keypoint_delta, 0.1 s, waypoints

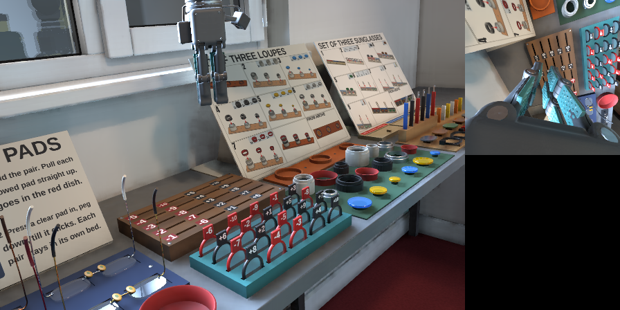R -46 111 748, 0 100 0, 19 0 -98, 13. Camera 294, -2 30 96, 100 8 0

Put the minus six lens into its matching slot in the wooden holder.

R476529477490499497504499501
